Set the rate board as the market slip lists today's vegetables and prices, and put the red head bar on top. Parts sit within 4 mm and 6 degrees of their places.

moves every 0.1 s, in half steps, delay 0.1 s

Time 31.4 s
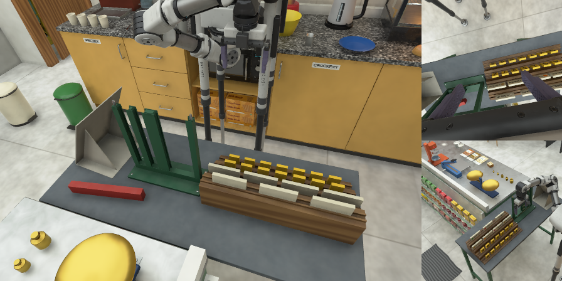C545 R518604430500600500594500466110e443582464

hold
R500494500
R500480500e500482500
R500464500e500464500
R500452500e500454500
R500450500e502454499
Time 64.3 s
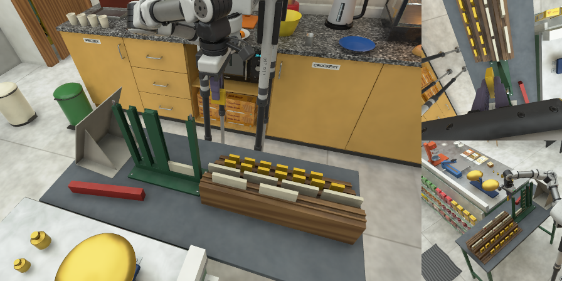C545 R494603395500600500466500406011e440574462

R396500524
R396500524
R396500523
R396500523e478504554
R402500523e486488560
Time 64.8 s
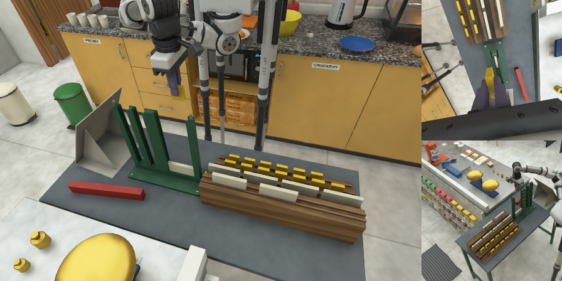C545 R466603401500600500466500406011e430579477

R410500520e489492548
R424502517
R435504514
R449510511
R459516510
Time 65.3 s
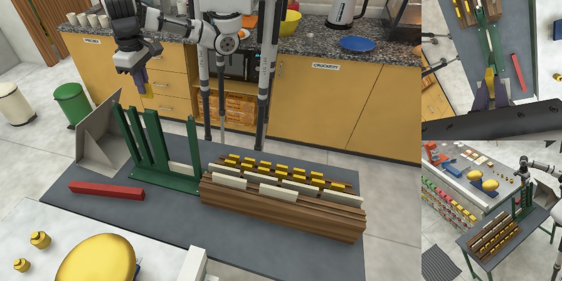C545 R444603406500600500466500406011e427579488

R468526506
R476532504e496504518
R486536503e501490521
R494534502e499494517
R499528503
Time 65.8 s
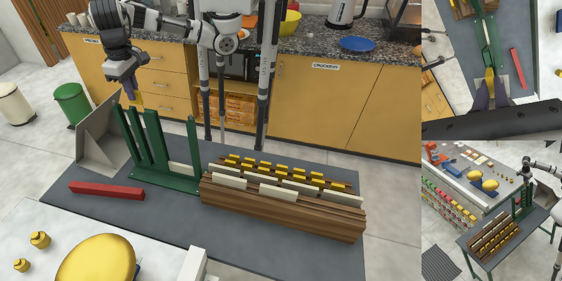C545 R436610408500600500466500406011e425580493

R498518501
R500508500
hold
hold
hold
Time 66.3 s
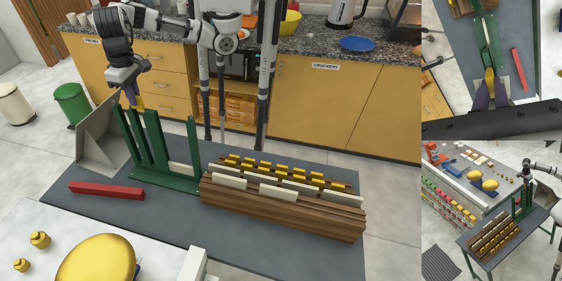C545 R435614408500600500466500406011e424581494

R498502501
R496506501
R497510503
R499510503
R498510501
R500512500
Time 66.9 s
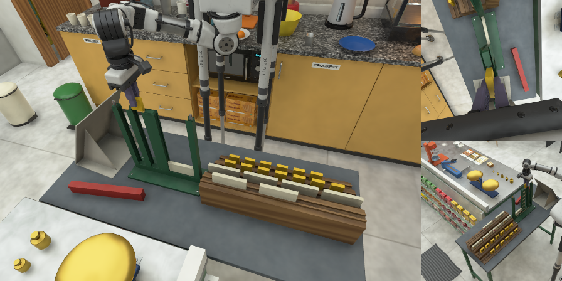C545 R435616409500600500466500406011e424582495

R500512500
R500512500
R500512500
R500512500
R500512500
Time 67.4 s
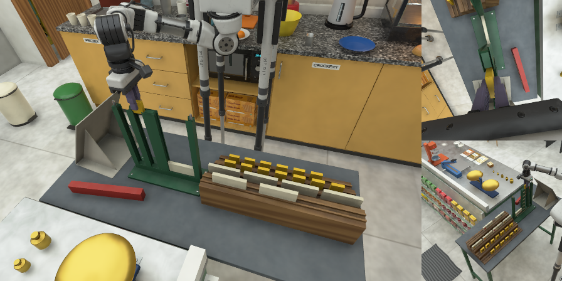C545 R435619409500600500466500406011e423584495

R500512500
R500512500
R500510500
R500510500
R500512500
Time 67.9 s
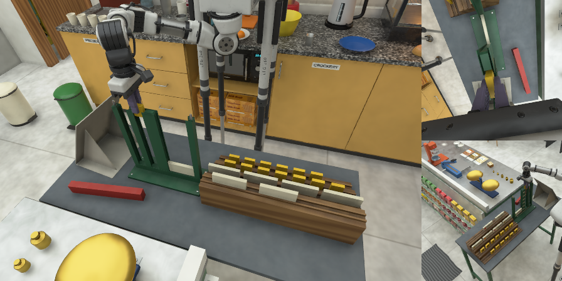C545 R435622409500600500466500406011e423585496

R500512500
R502512499
R502512499
R500512500
R500512500
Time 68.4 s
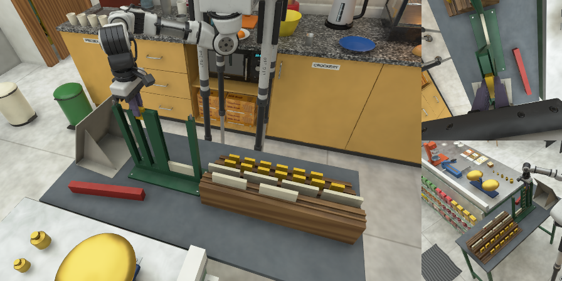C545 R435625408500600500466500406011e422587496

R500512500
R500510500
R500510500
R502512499
R502512499
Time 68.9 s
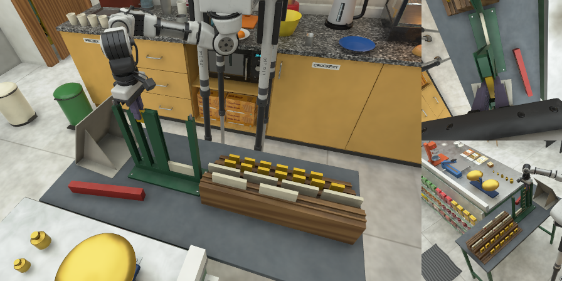C545 R435628408500600500466500406011e422588496

R500512500
R500512500
R500512500
R500512500
R502512499
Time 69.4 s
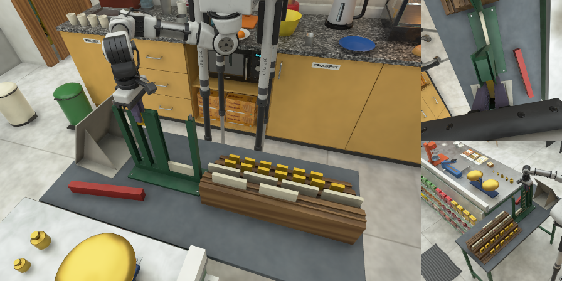C545 R435632408500600500466500406011e421590496

R502512499
R502510499
hold
R500502500
hold
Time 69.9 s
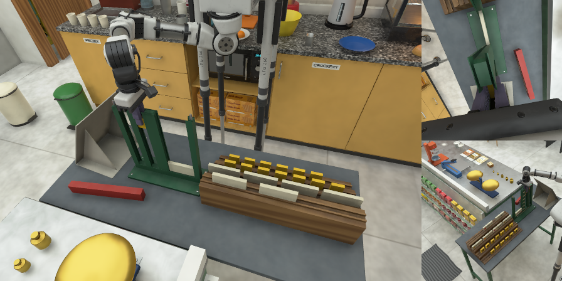C545 R435634408500600500466500406011e421591496

hold
R502500499500500500515
hold
hold
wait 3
R498498501
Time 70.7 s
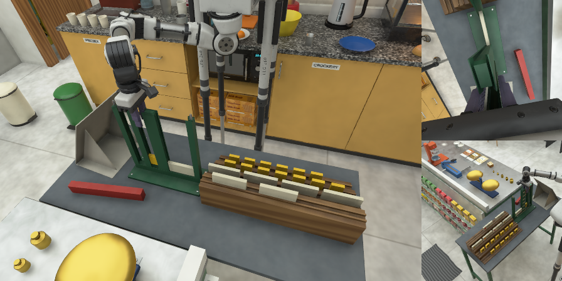C545 R435634408500600500466500406026e421591496

R498494501
R498486501
R498474501
R499462498
R499448498
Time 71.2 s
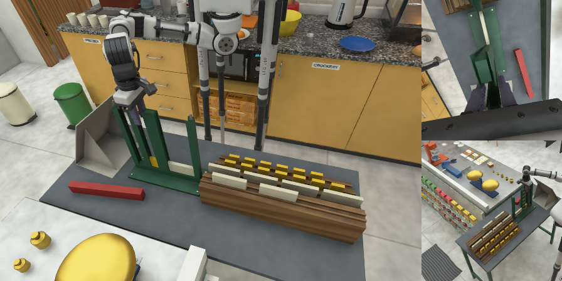C545 R435631409500600500466500406026e421590496

R499438498
R500442500
R500454500
R500470500
R500482500
